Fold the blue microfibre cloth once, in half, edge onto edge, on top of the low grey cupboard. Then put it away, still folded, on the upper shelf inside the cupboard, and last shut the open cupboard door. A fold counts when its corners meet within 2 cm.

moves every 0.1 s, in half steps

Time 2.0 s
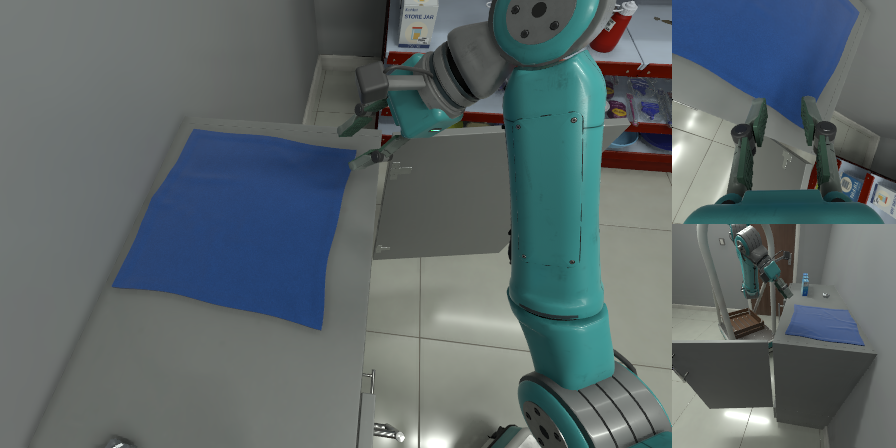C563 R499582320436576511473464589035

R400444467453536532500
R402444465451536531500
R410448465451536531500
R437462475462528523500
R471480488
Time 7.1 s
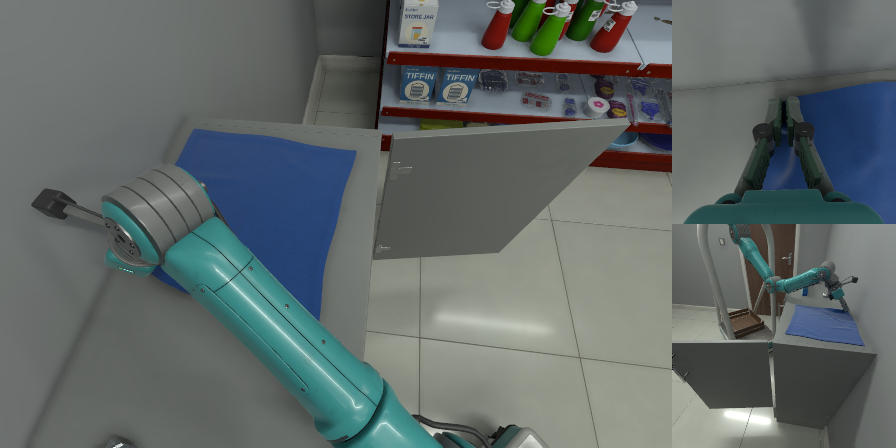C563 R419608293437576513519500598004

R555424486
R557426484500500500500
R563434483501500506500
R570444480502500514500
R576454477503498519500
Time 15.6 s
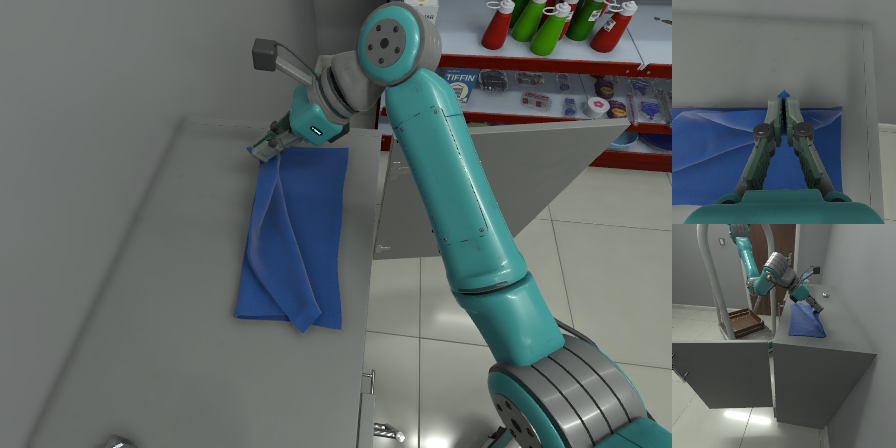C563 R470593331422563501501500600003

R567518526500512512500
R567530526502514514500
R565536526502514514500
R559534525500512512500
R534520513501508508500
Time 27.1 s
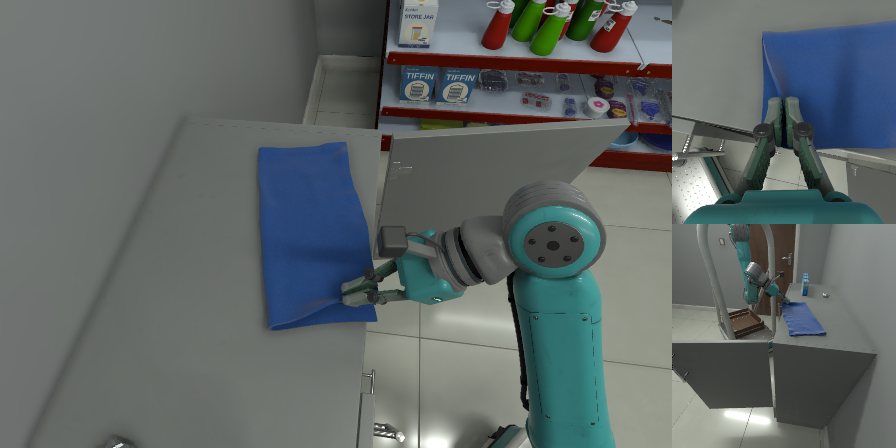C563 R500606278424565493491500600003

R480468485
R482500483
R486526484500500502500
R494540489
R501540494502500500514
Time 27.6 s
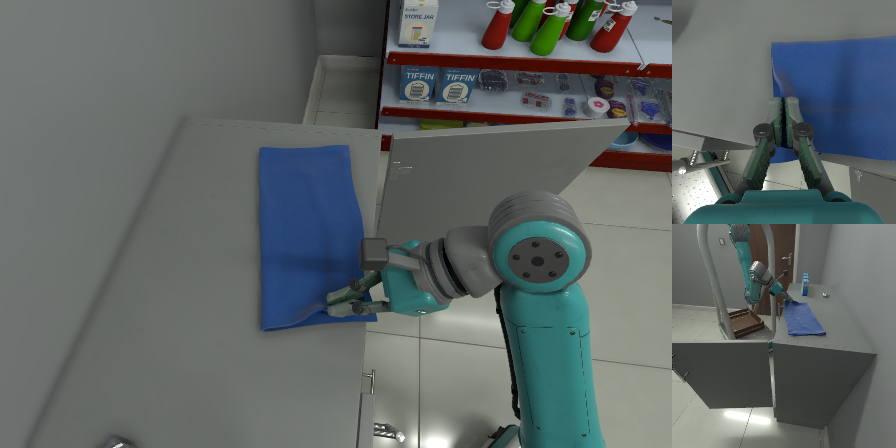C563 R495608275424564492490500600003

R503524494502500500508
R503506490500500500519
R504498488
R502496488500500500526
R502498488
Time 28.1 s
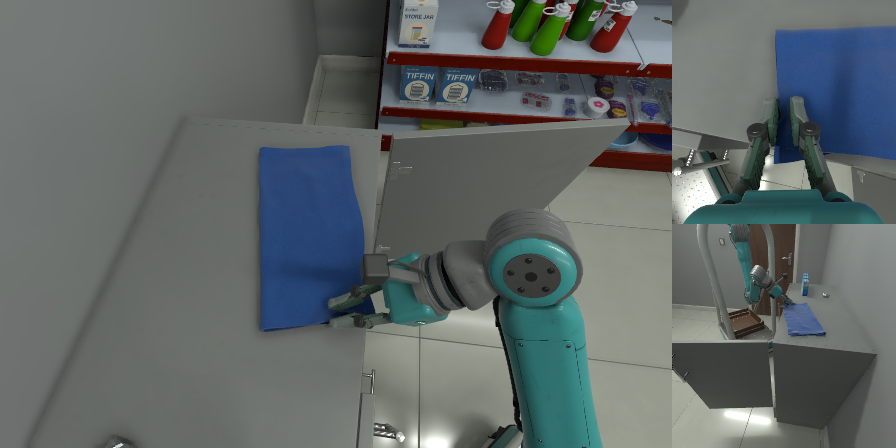C563 R496611273424564493490500600018

R501494490
R501466496
R499438506500500500504
R495438532
R492448557500500500503
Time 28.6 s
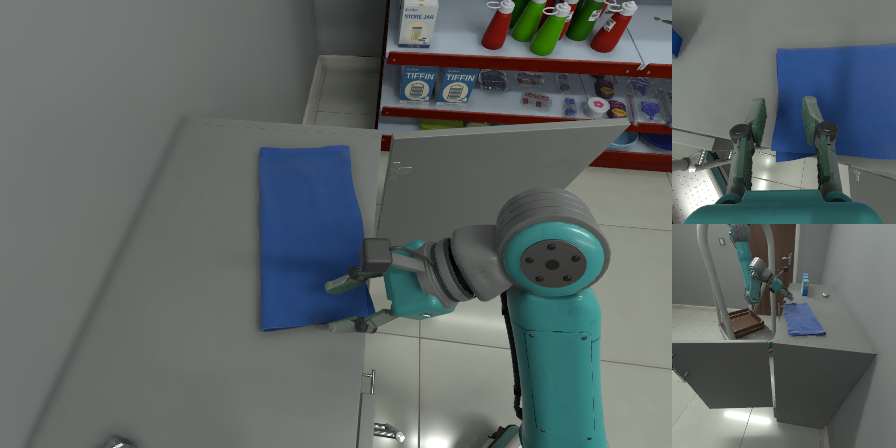C563 R495601275424564493491500600037

R489456575500498500500
R488458583500498500504
R487460587
R487460587502500500503
R485460587502498500500
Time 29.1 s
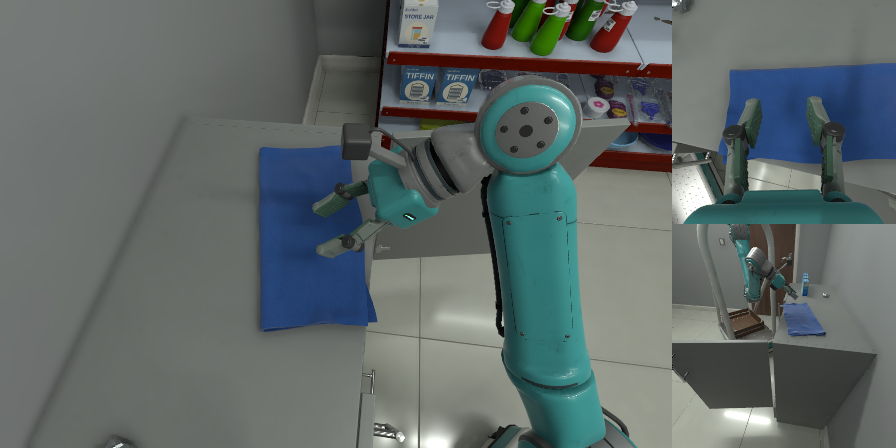C563 R492592295424564491489500599047

R488462581
R493476549
hold
R500498498
R502498498
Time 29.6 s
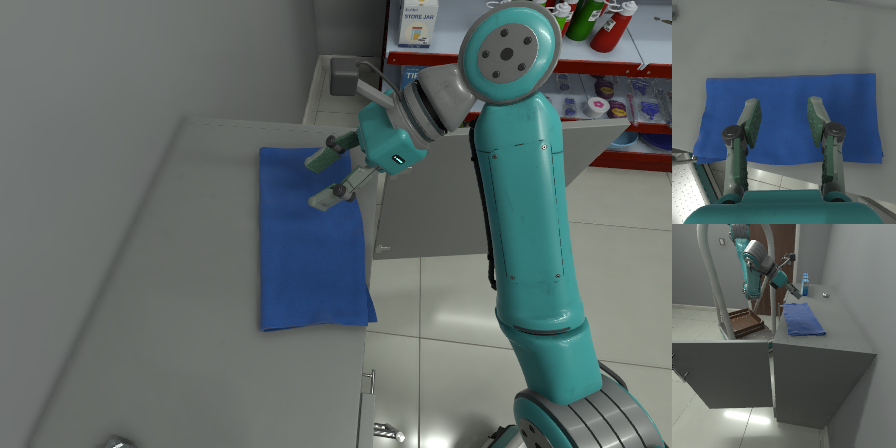C563 R490586309424564491488500599048

hold
hold
R509512469500500500496
R517526438500502500493
R521532426
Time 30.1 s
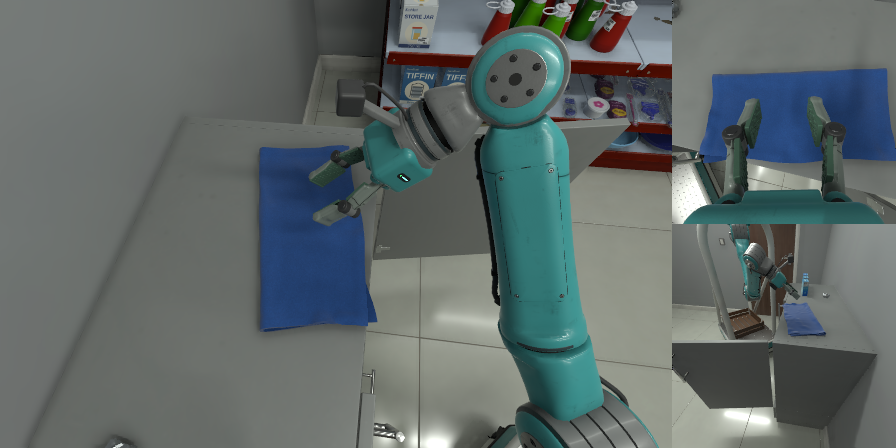C563 R491589303424564492489500599048

R523532429500502500500
R523534429500502500496
R521534428498502500493
R521532428
R523532429500500500496
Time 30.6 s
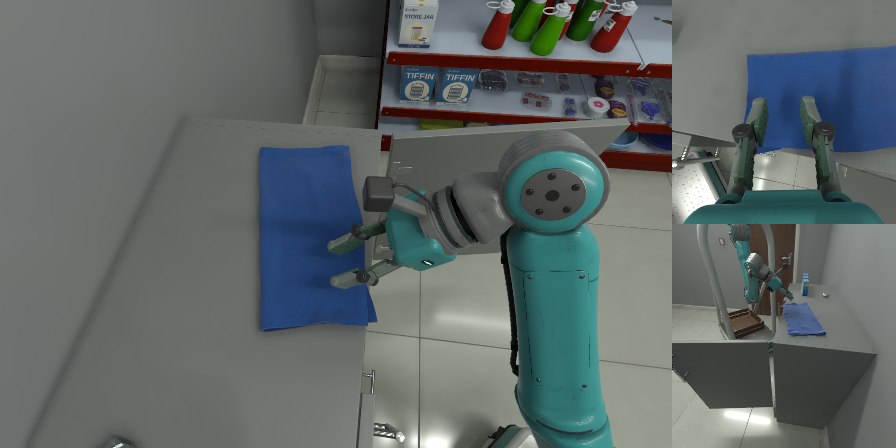C563 R497598284424564494492500600034

R520532434
R517530442
R512530459498500500500
R507532477
R504532488
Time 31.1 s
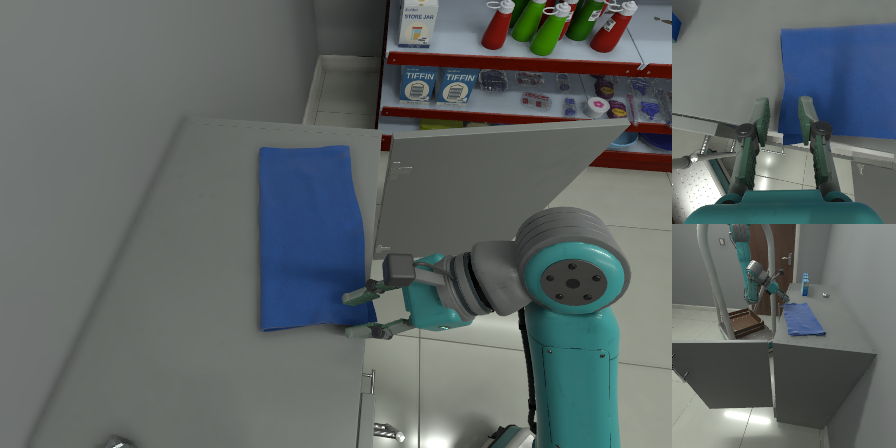C563 R501606271424564494492500600030

R503530496500500500492
R502516502
R499504504500500500485
R499498506
R501498506500500500479
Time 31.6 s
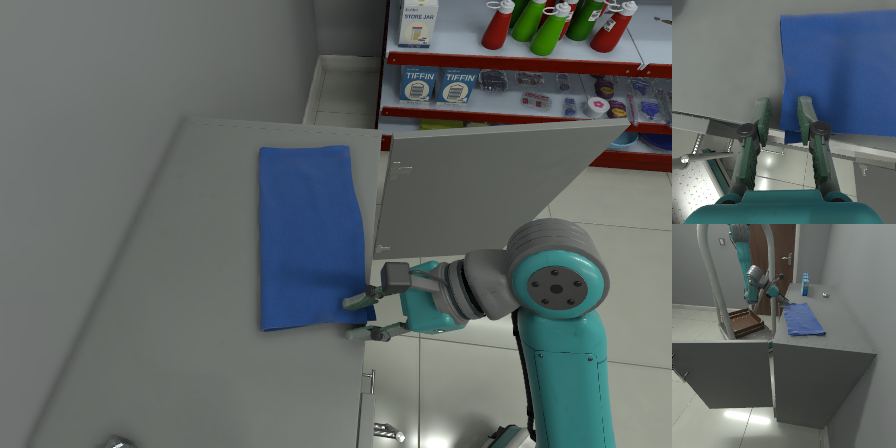C563 R501612271424564494492500600028

R501498504
R501498504500500500495
R499498506
R499498506
hold
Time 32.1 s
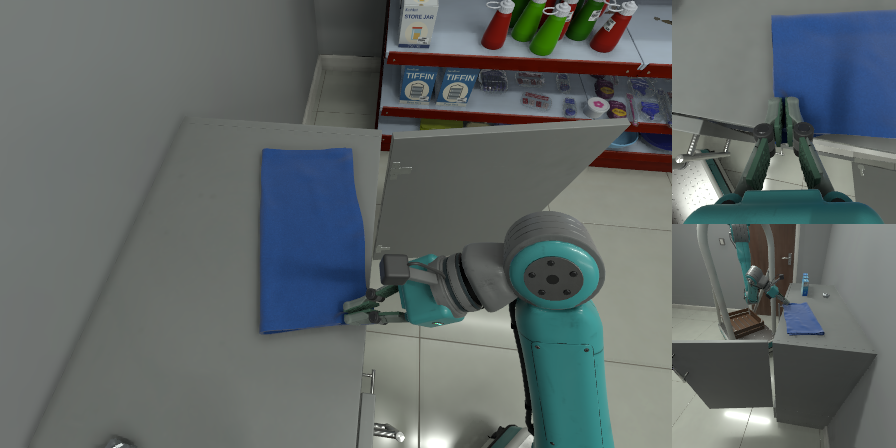C563 R501612274424564494492500600003

R502496500
R502494498
R500490498
R498472500
R498454500
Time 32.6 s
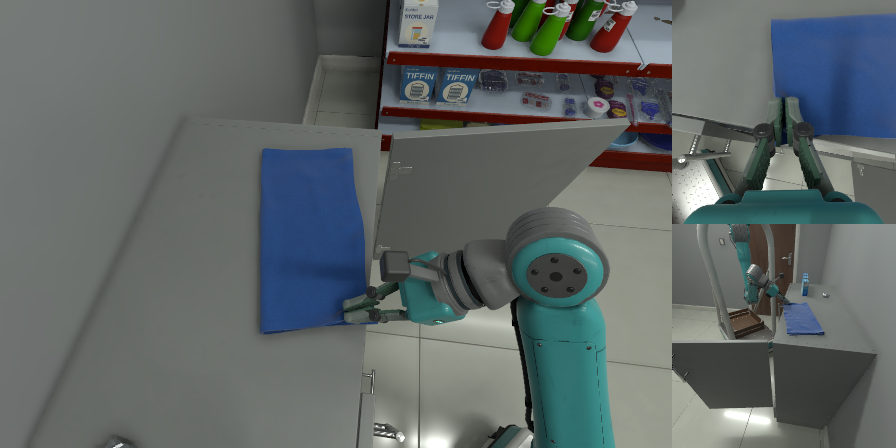C563 R500609274424564494492500600003

R502458502
R508474503
R515500506
R521524507
R518536505
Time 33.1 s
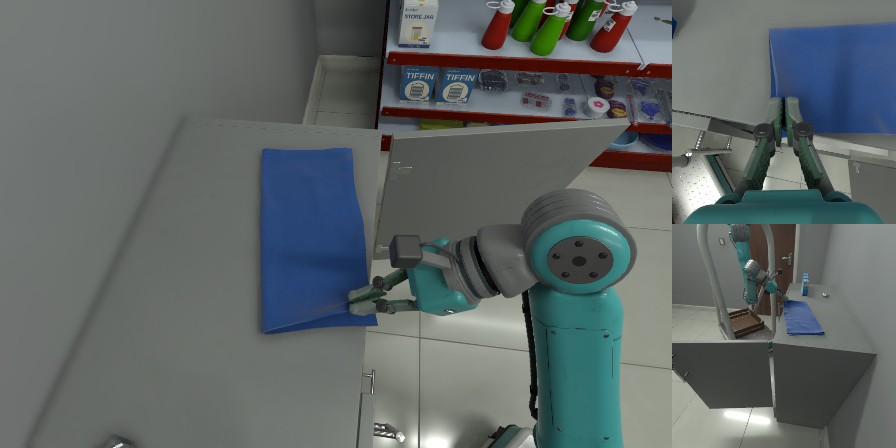C563 R503606275424564494492500600003

R512534502500500500514
R507520497500500500508
R503504490500500500519
R502498488
R502498488502500500521
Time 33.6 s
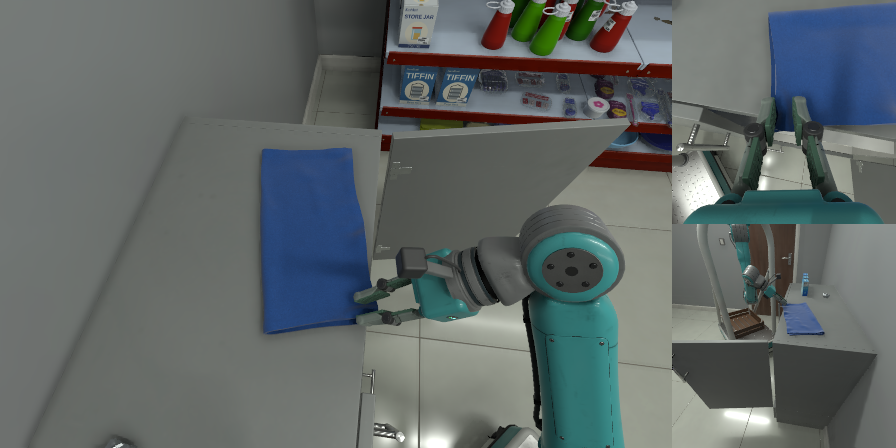C563 R505611274424564494492500600015

R502498488
R501492490
R501466496
R497440504500500500503
R488438527
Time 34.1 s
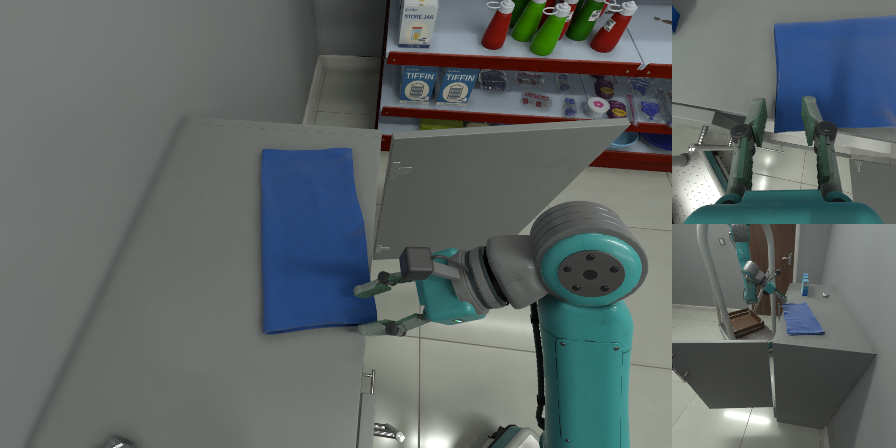C563 R504604273423564495492499600037

R479448549498498500503
R472456569
R469458576500498500504
R466460578502498500500
R466460580502498500503
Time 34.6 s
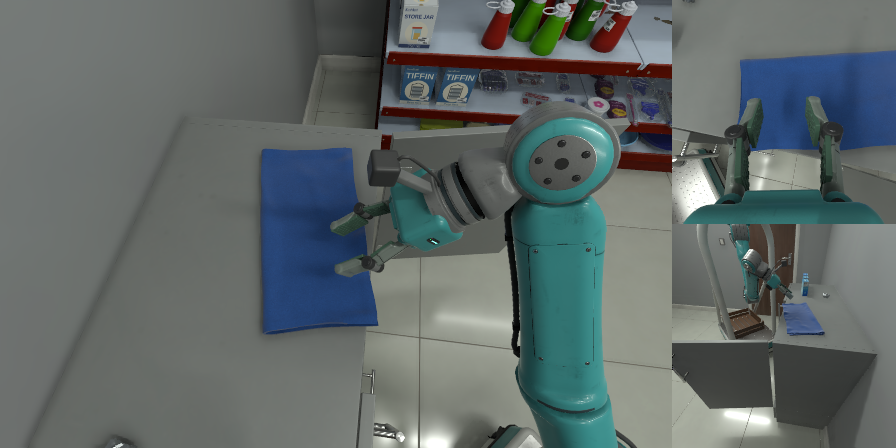C563 R497593292424564492490500599044

R468460580
R471462575
R481476546502500500500
hold
hold
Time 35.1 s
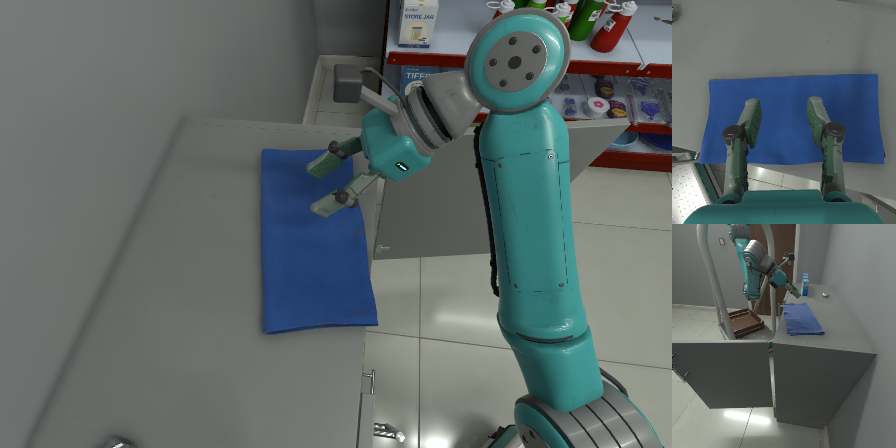C563 R490586307424565491489500599048

R502498498
hold
hold
R502498498
hold
R502498498
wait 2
R497522463499500504503
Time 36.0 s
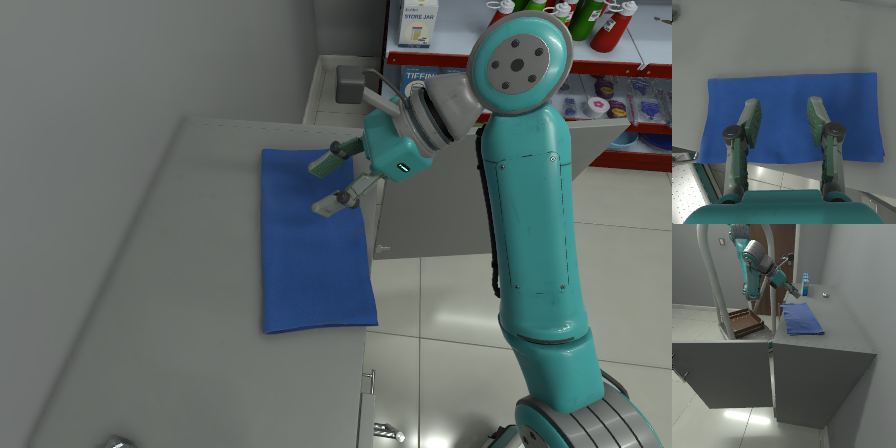C563 R491586307424564492489500599048

R495544426499500506505
R495552410499502508500
R495550412499500508507
R494550418499500508500
R497548427499500508500
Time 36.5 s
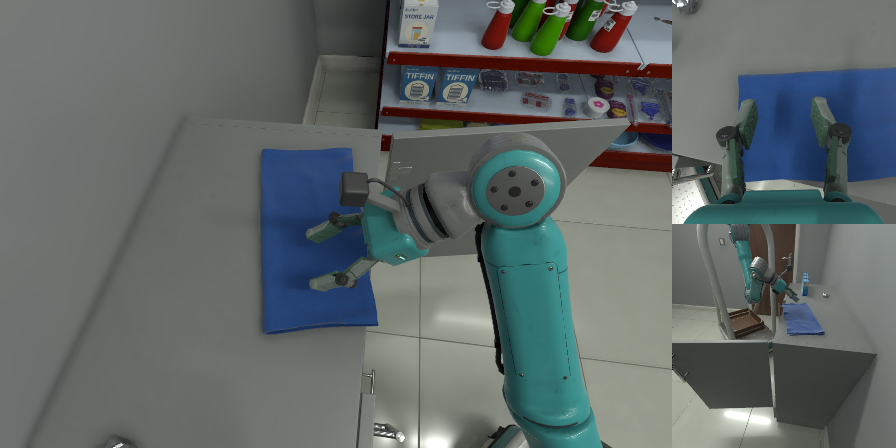C563 R489600286420559492490500600055

R498546447
R499546467
R500544486
R501538496500500502489
R502522502
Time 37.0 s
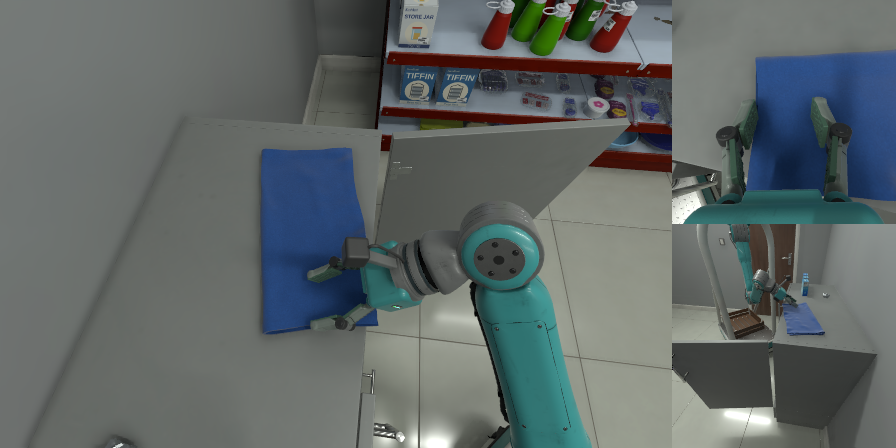C563 R488612278418557492490500600055

R501506506500500500490
R501502508500500498490
R499502510500500498490
R499502510498500498490
R501504510498500500490
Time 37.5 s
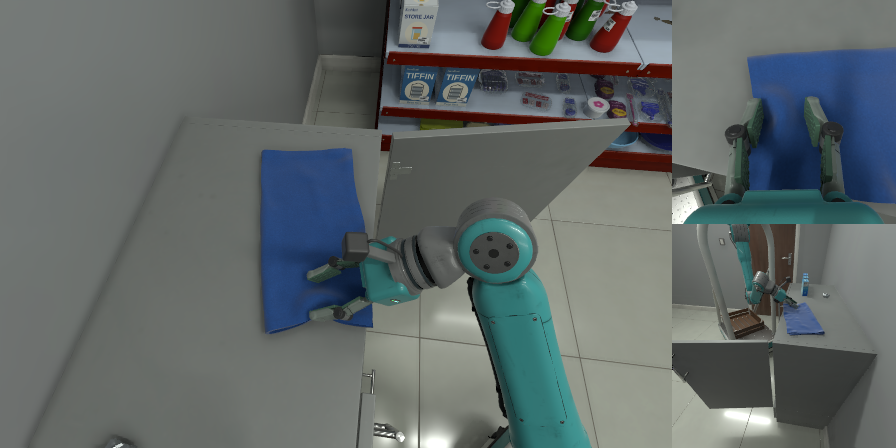C563 R488612280418557492490500600040

R501504508500500500490
R499504508500500498490
R499504510500500498490
R501502510500500498490
R499502504500500498490
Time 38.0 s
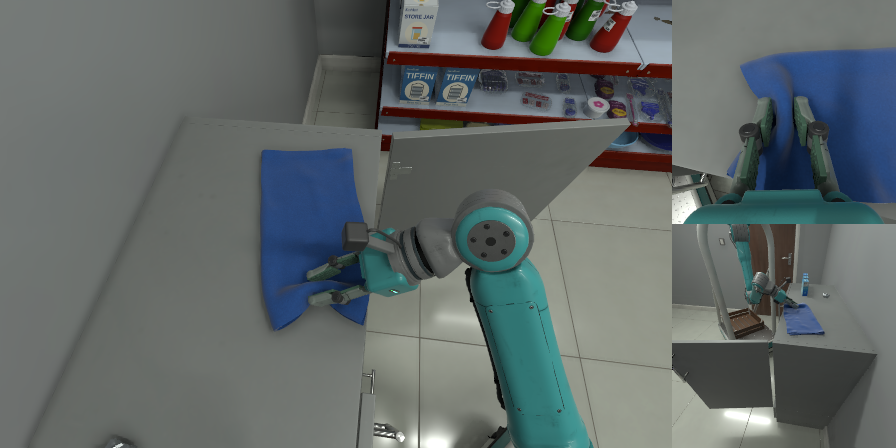C563 R488612283418557492490500599024

R500502500500502498490
R500500500500502498490
R500494502500500500490
R497466518500502500491
R497436536500504502492
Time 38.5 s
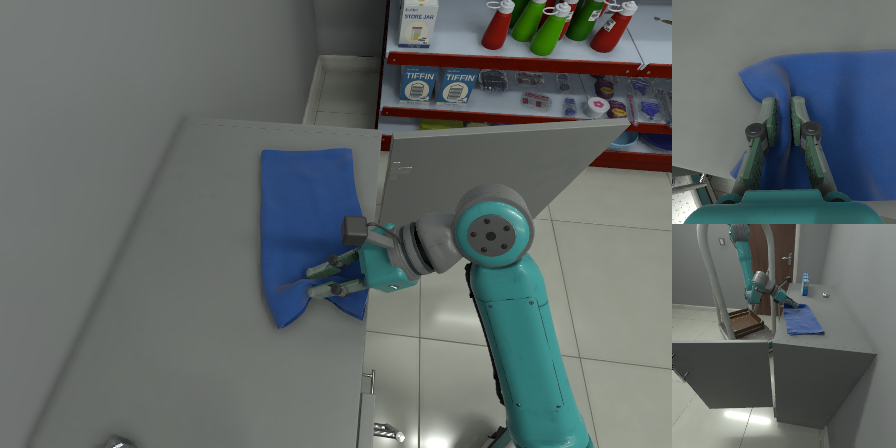C563 R488610285418557493491500600012

R496418544499504504494
R497416546499504504495
R497416546499506504500
R499414546499506504500
R504412545501506504500
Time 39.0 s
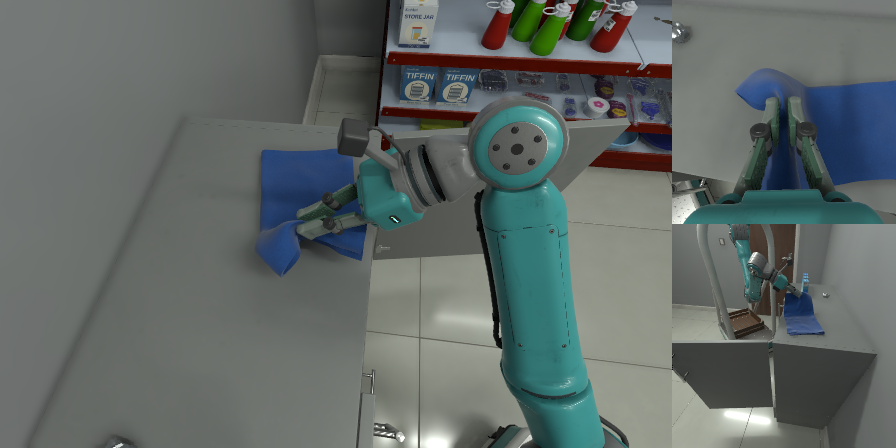C563 R487588298416554496495500600008

R510412542501506504500
R516414541501510506500
R523412540501512508500
R529410537501512510500
R535408537501512510500
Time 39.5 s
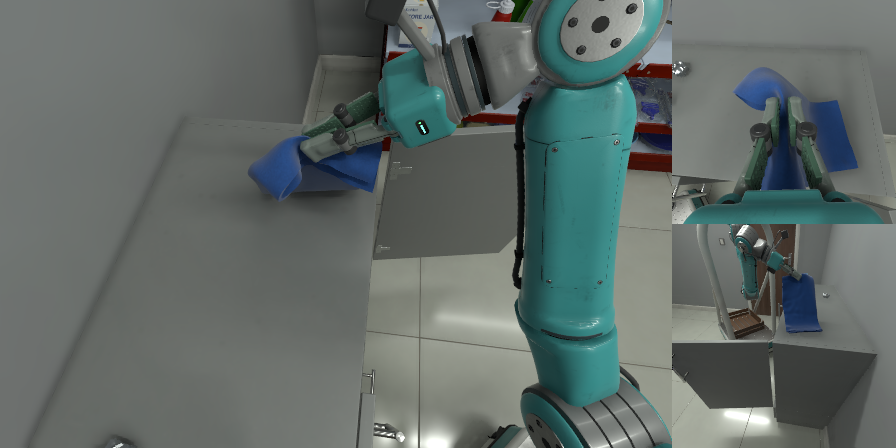C563 R491564309413549503503500600008

R539414536501512508500
R543420535501512508500
R552436530501514508500
R563452527501514508500
R574472521501514506500
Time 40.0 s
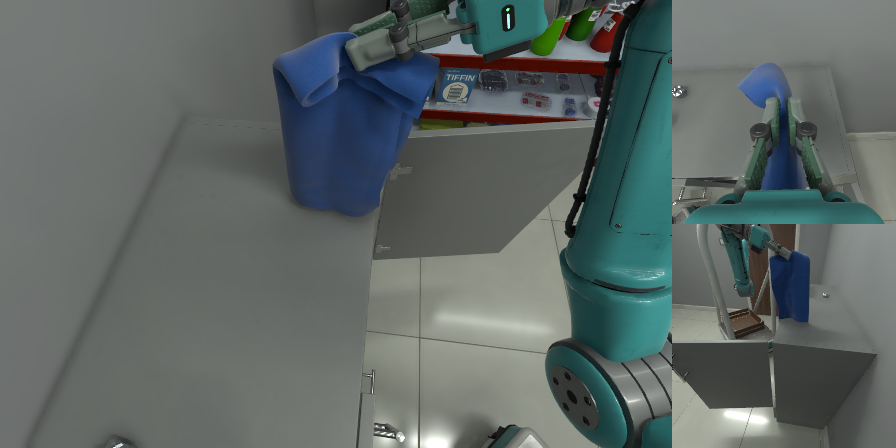C563 R505546319410542513515500599008

R585488516501516504500
R593504512502516502500
R598516510500516502500
R594528510500516502500
R582540508502516502500
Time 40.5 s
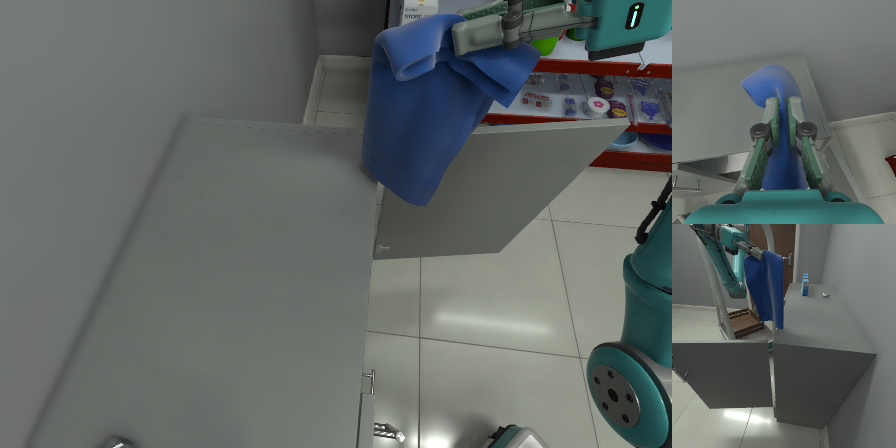C563 R530548323412540526529500596008

R562556507500516500500
R544572506498514500500
R525590506498512498500
R513602506500512498500
R505608505500514498500
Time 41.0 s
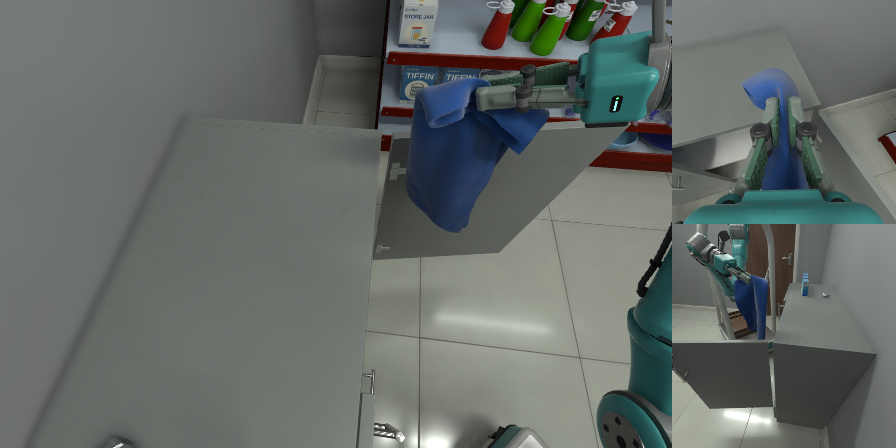C563 R540570325416540536540500592008

R505610505499514496500
R503610505499512496500
R503610505498512498500
R505610505498514498500
R505610505498514498500
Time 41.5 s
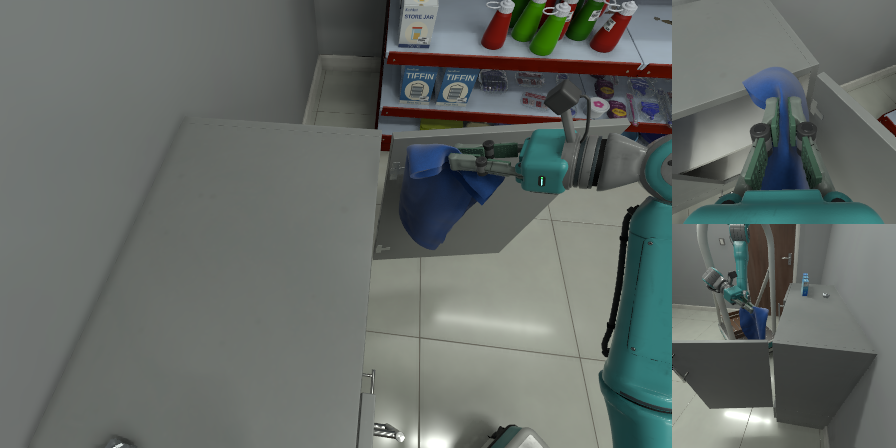C563 R541601327422543545550501587008

R505610505500512498500
R505610505501512496500
R505610505499514496500
R505608505498514498500
R505606505498514498500
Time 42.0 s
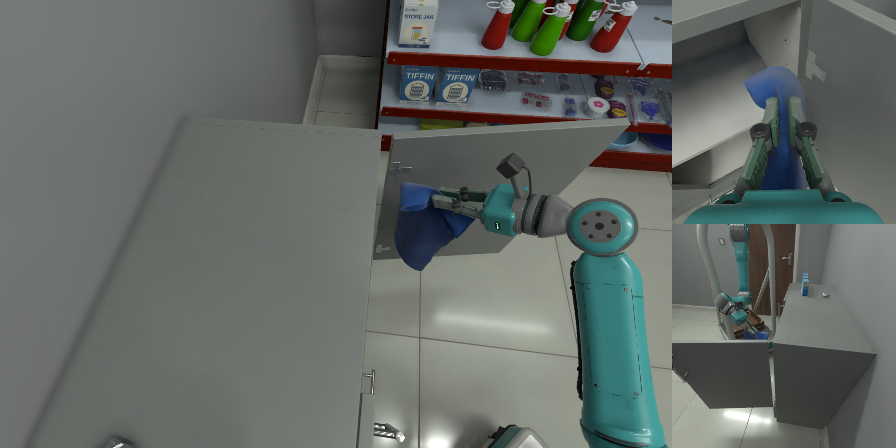C563 R543632329428545552559500581008

R503602507498514498500
R498596512499516496500
R494594515497518495500
R491588519497520495500
R489582523497522495500
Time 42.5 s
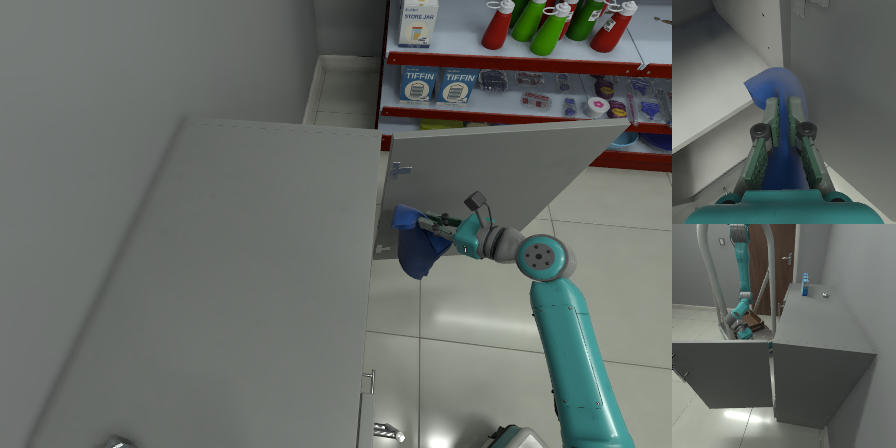C563 R542659333437549560569501572008

R489580523497522495500
R491572521497520495500
R494542513496514497500
R497510506
R500496500
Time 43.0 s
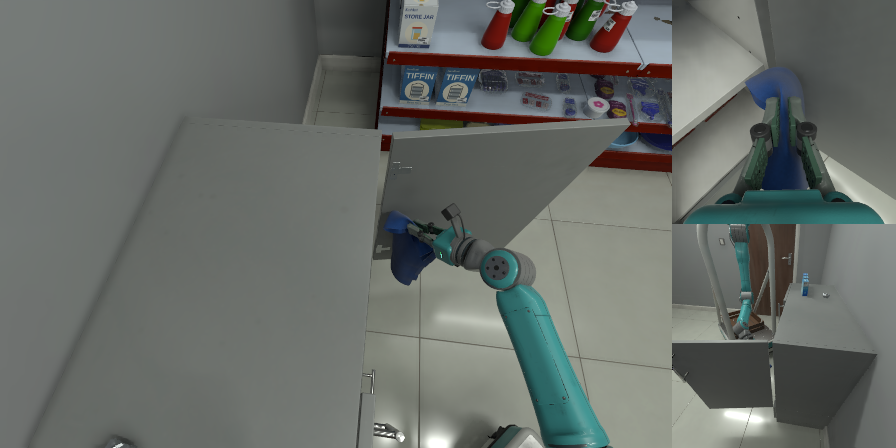C563 R539675338447553566578501562008

hold
hold
hold
R500496500
hold
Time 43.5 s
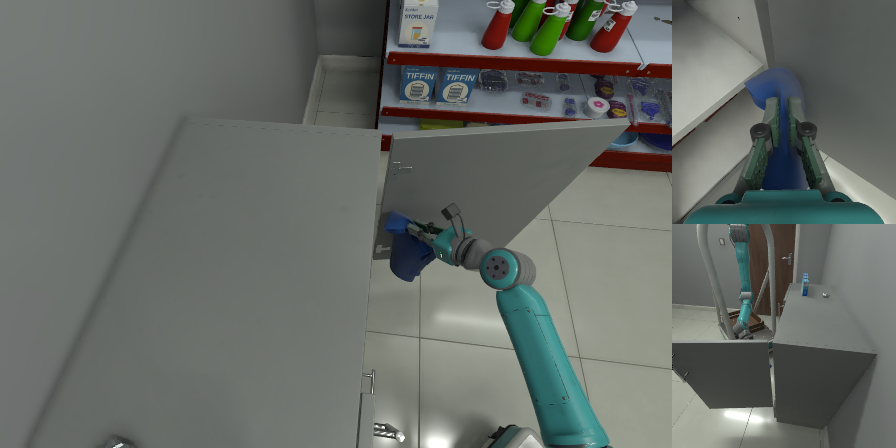C563 R539675338447553566578501562008

R500496500
hold
hold
hold
hold
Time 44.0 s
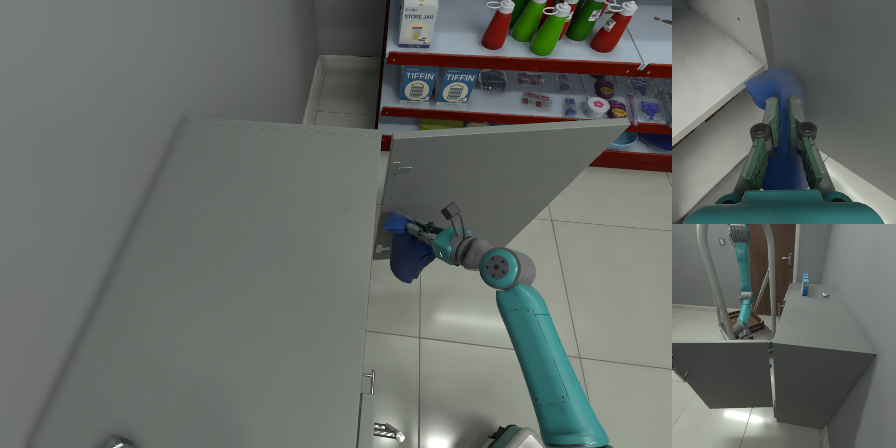C563 R539675338447553566578501562008

hold
hold
hold
hold
hold
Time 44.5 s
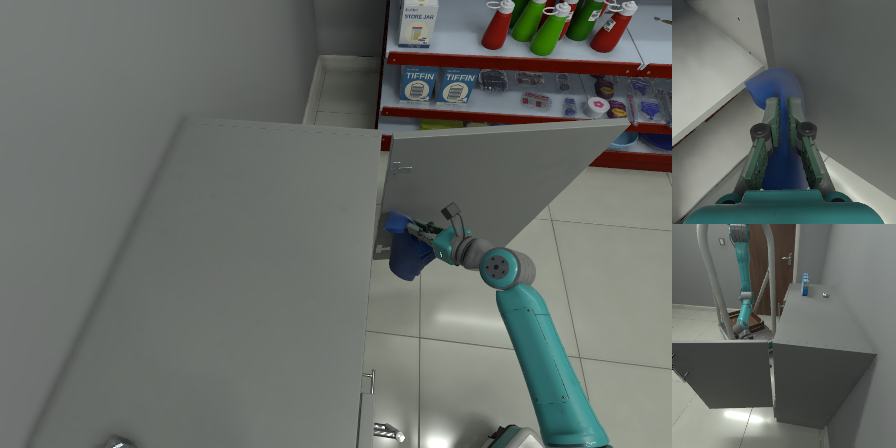C563 R539675338447553566578501562008

hold
hold
hold
hold
hold
